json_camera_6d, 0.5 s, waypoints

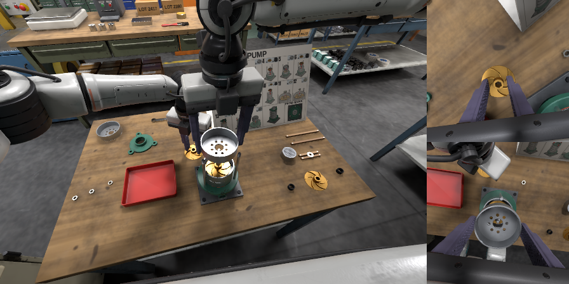R 14 1 386, 0 63 77, 98 -16 13, 90. L -75 24 607, -1 63 77, 95 24 -19, 36. Base. Head -7 50. Camera 504, 0 -64 -77
{"right": {"position": [0.014, 0.001, 0.386], "rotation": [-0.211, -0.755, 0.621, 0.977, -0.164, 0.133], "gripper": 0.090}, "left": {"position": [-0.075, 0.024, 0.607], "rotation": [0.303, -0.736, 0.606, 0.953, 0.239, -0.186], "gripper": 0.036}, "base": [0.000, 0.000, 0.000], "head": [-0.122, 0.880]}

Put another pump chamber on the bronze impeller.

{"right": {"position": [0.015, 0.026, 0.418], "rotation": [-0.211, -0.755, 0.621, 0.977, -0.163, 0.134], "gripper": 0.087}, "left": {"position": [-0.075, 0.024, 0.607], "rotation": [0.303, -0.736, 0.606, 0.953, 0.239, -0.186], "gripper": 0.036}, "base": [0.000, 0.000, 0.000], "head": [-0.121, 0.880]}
